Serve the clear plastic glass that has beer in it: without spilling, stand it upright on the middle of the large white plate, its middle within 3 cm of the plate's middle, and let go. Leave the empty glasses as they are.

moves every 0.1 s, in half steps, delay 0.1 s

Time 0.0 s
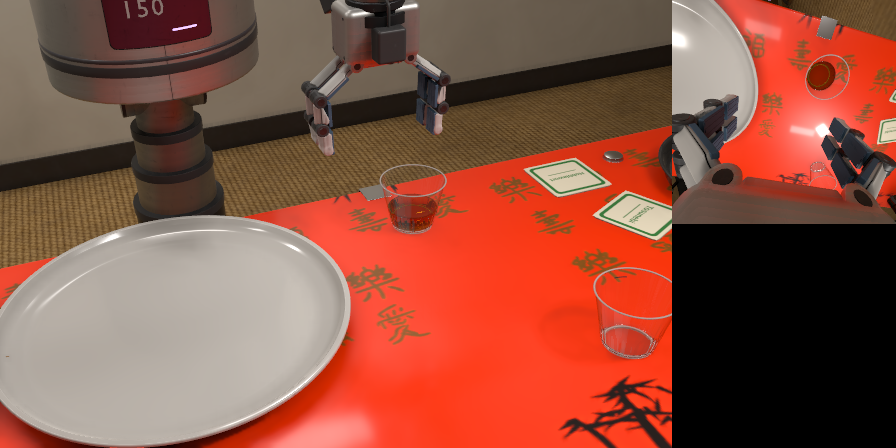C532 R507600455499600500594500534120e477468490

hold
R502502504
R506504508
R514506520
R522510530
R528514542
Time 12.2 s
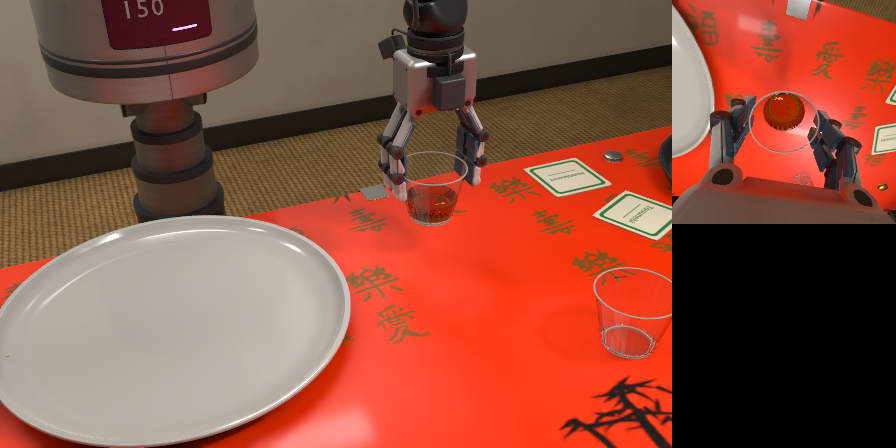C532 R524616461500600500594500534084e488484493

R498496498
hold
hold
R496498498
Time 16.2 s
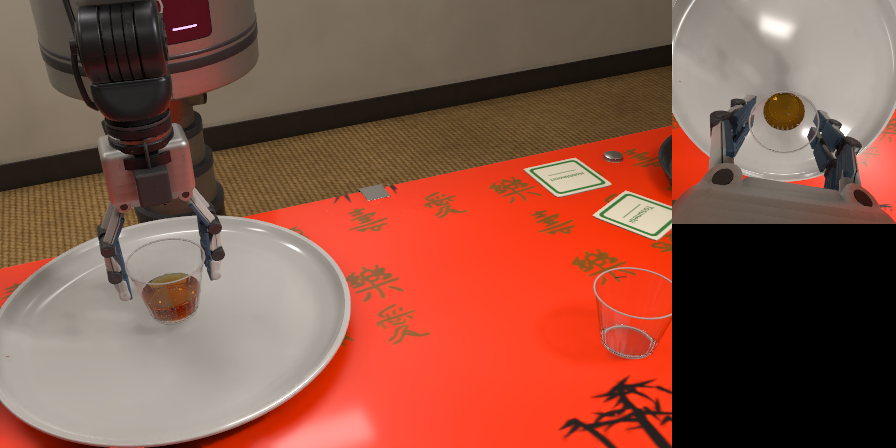C532 R448623425500600501594500534084e440487465

hold
R500502500
R500504500
R500508500
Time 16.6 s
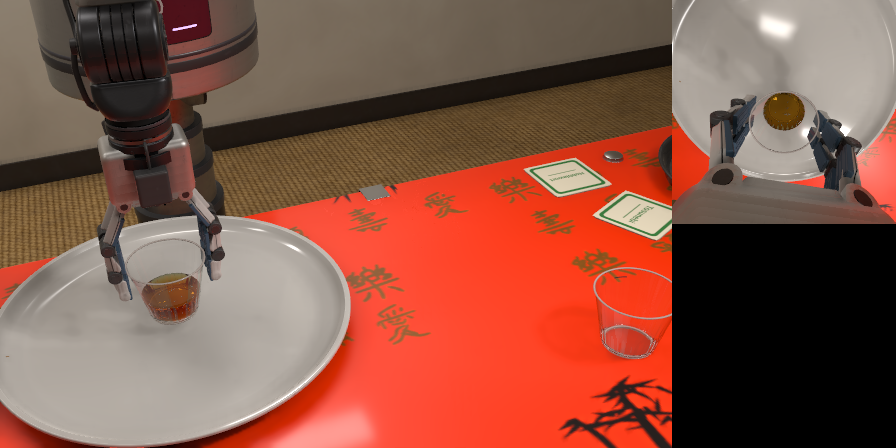C532 R448623425500600500594500534084e440487465

R500508500
R500510500
R500508498
R500508498
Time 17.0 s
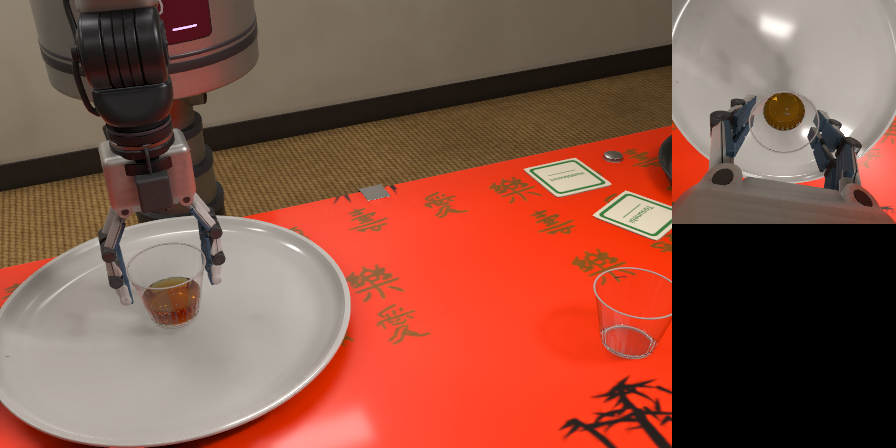C532 R448624425500600500594500534084e440489464

R500506498
R500504500
R502504500
R502504500
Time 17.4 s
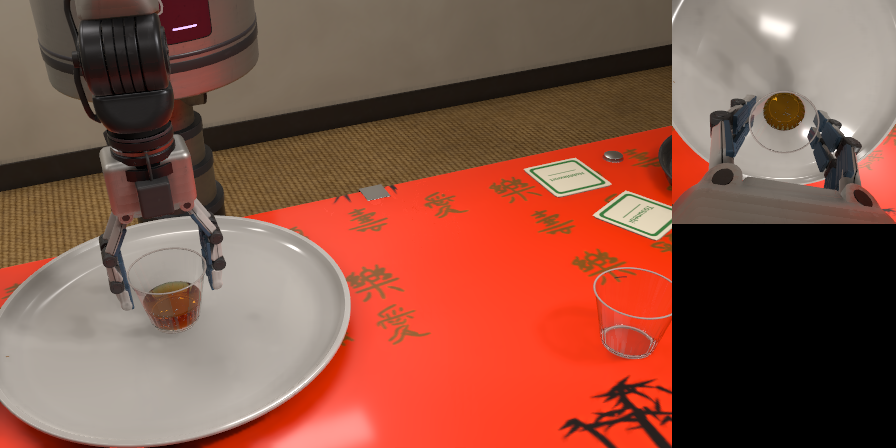C532 R448626425500600501594500534084e440490464

R502506500
R500504500
R498504500
R498504500
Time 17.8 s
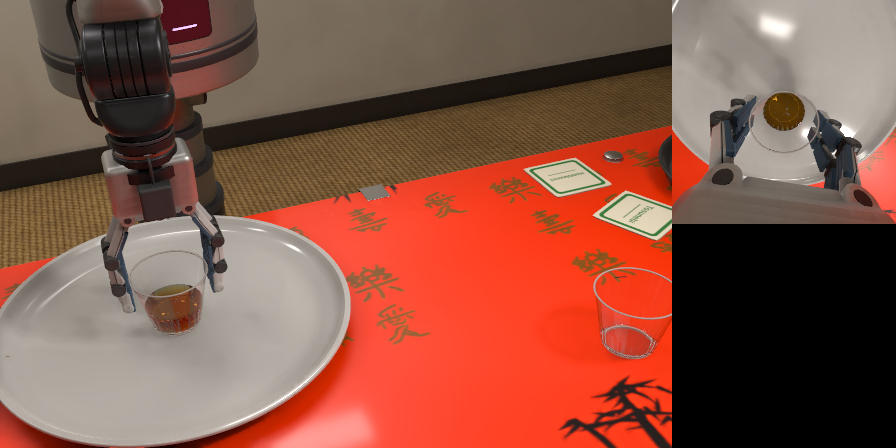C532 R448627425500600500594500534084e440491464

R500506500
R500500500
hold
hold
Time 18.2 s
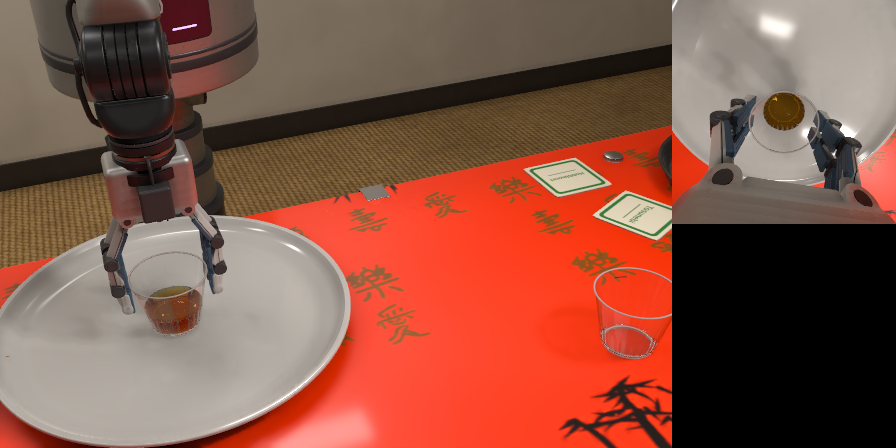C532 R448627424500600500594500534084e440491464

hold
hold
hold
R500500500500500500505
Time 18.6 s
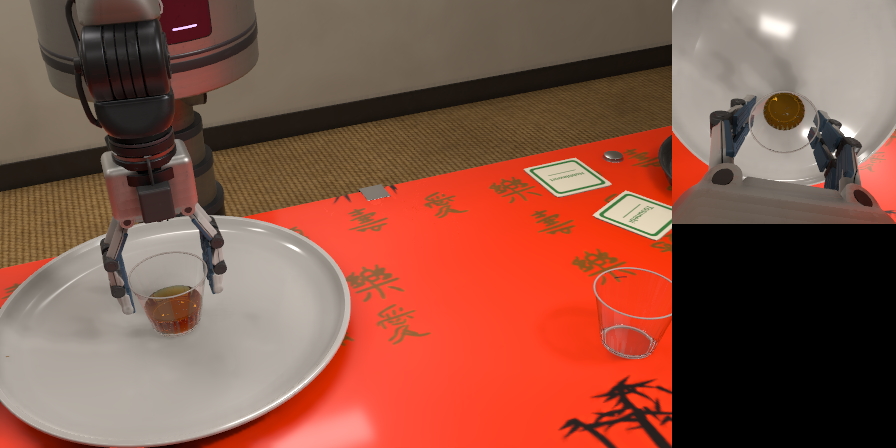C532 R448627424500600500594500534084e440491464

hold
hold
hold
R500500500500500500519
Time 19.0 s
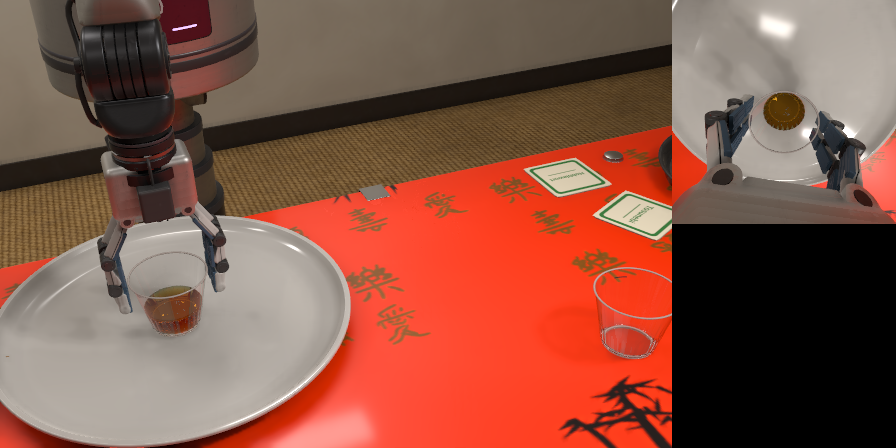C532 R448627424500600500594500534089e440491464

hold
hold
hold
R500500500500500500511
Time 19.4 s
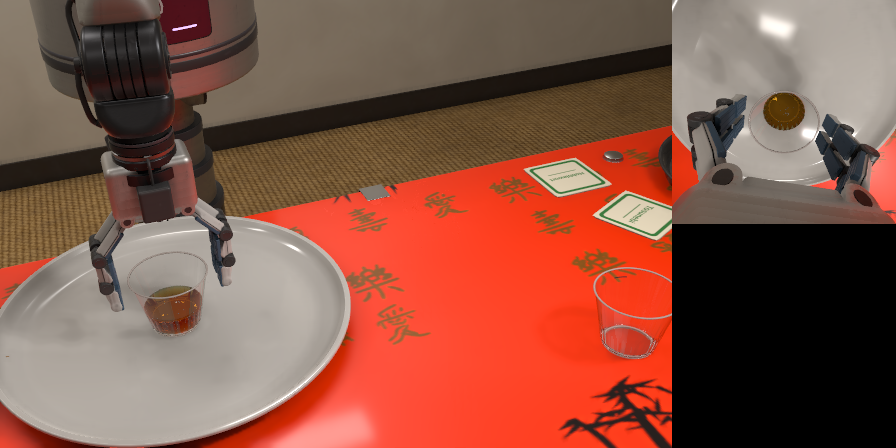C532 R448627424500600500594500534109e440491464

R500496500
R500490500
R500480498
R500470498
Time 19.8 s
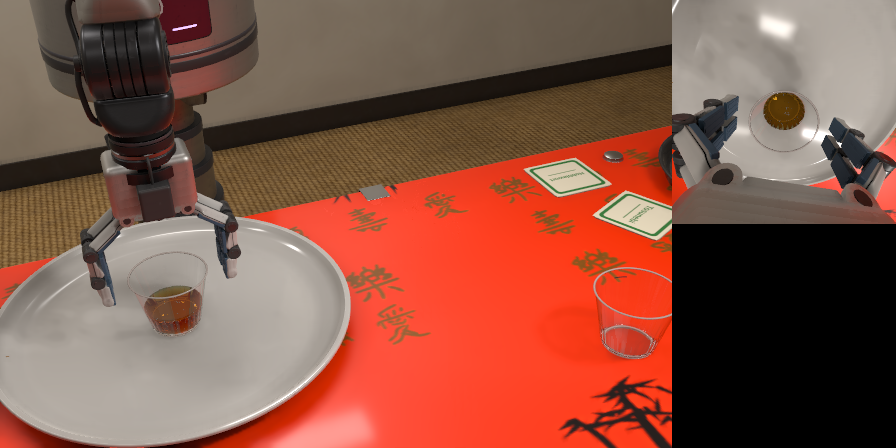C532 R448627425500600500594500534120e440491464

R500460498
R500454502
R502446502
R502444502
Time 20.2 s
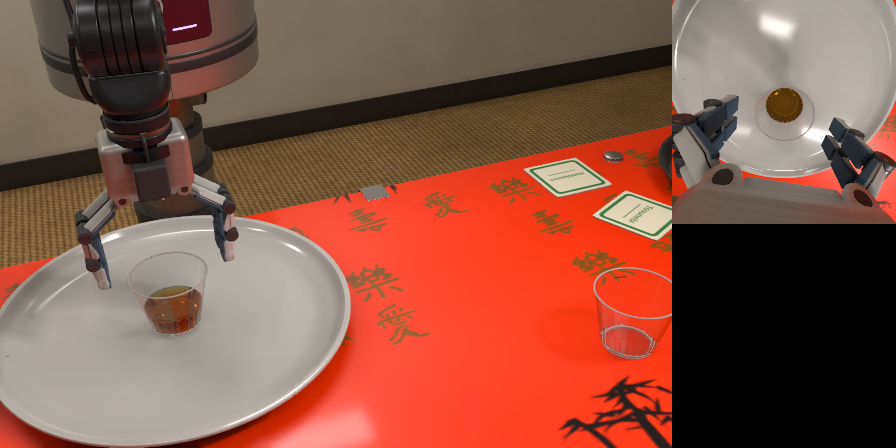C532 R448620424500600500594500534120e440485465

R502440502
R500440502
R500442500
R498446500
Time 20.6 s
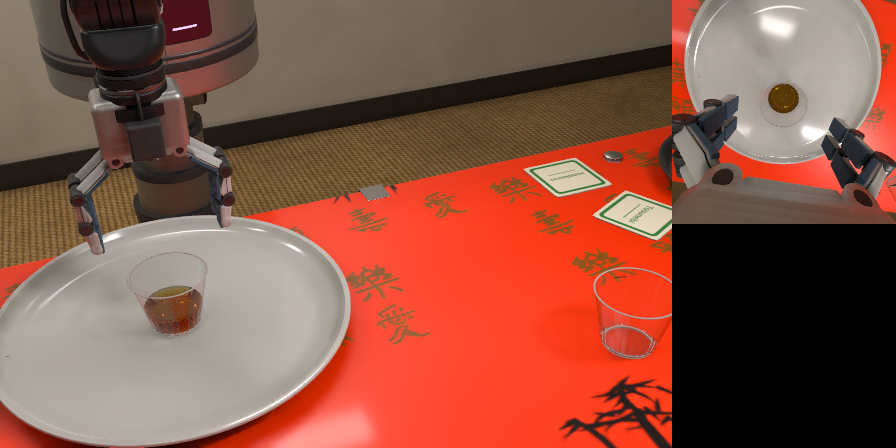C532 R448609425500600500594500534120e440475468

R500452498
R500458500
R502468498
R500478498
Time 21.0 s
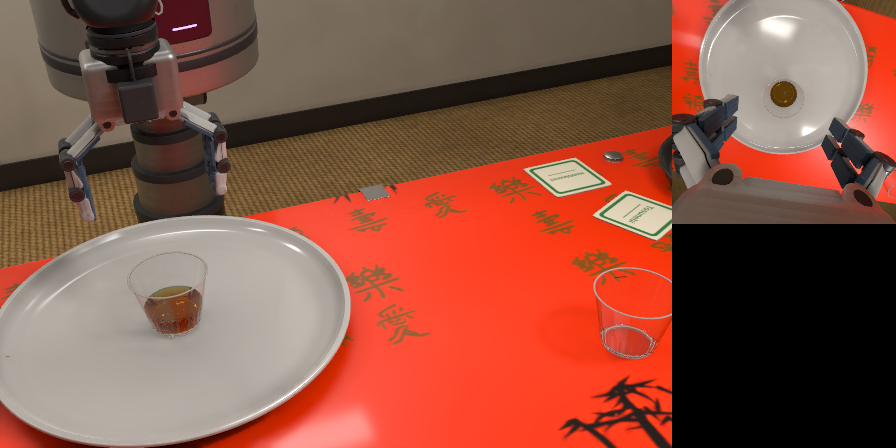C532 R448599425500600500594500534120e439468471

R500488500
hold
hold
hold
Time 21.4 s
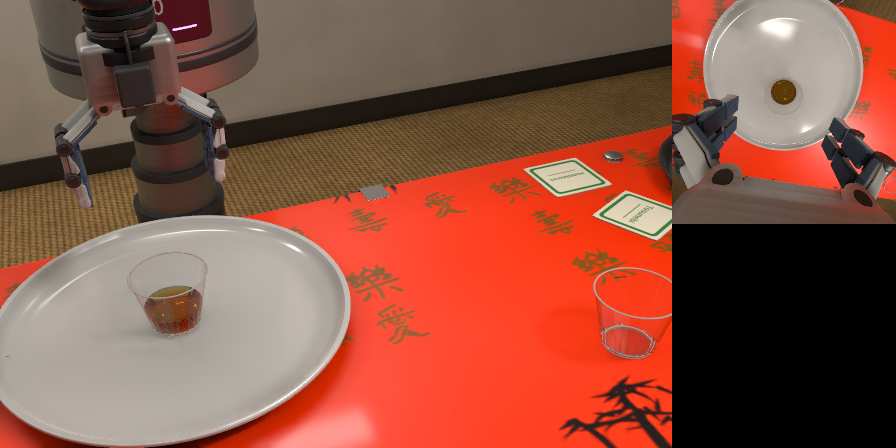C532 R448596425500600500594500534120e439466472

hold
hold
hold
hold
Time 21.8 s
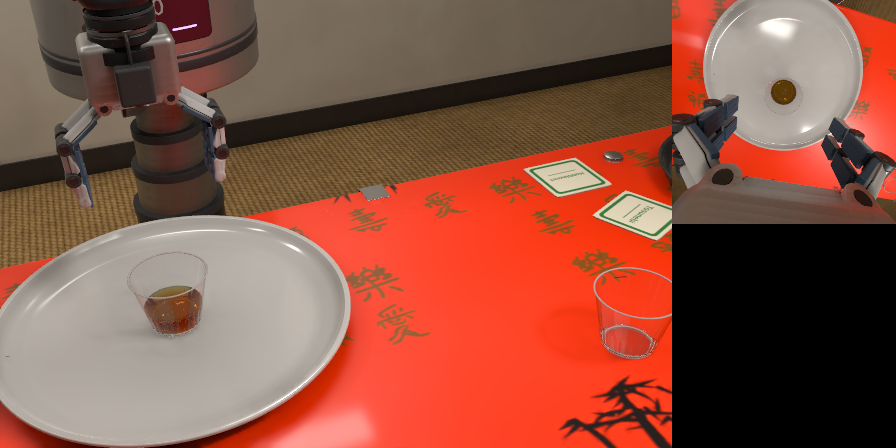C532 R448596425500600500594500534120e439466472

hold
hold
hold
hold
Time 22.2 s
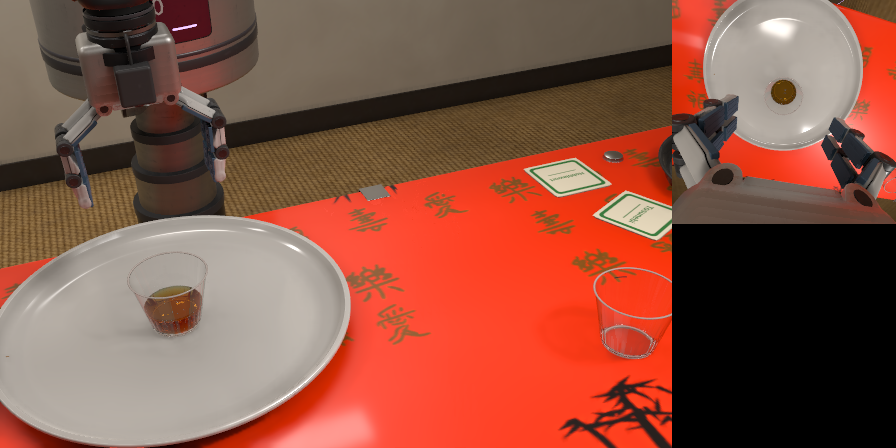C532 R448596425500600500594500534120e439466472

hold
hold
hold
hold
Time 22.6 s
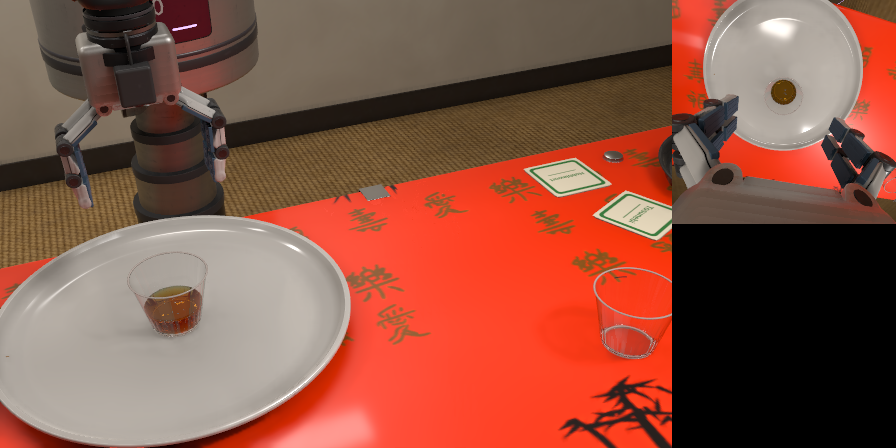C532 R448596425500600500594500534120e439466472

hold
hold
hold
hold
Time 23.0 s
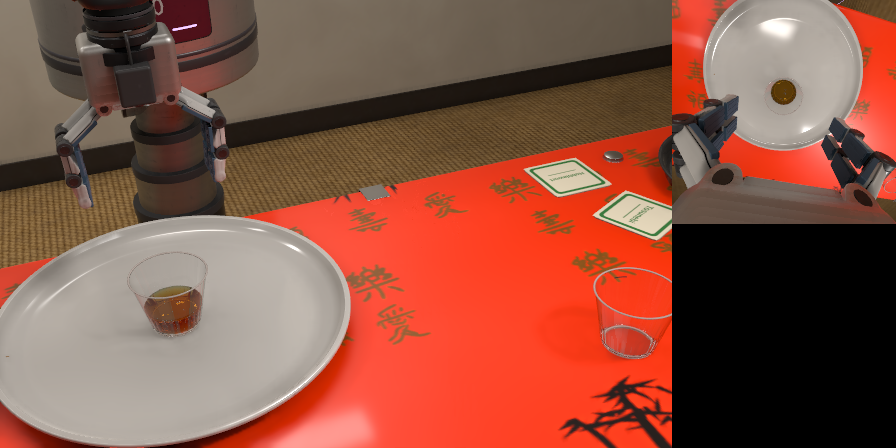C532 R448596425500600500594500534120e439466472

done
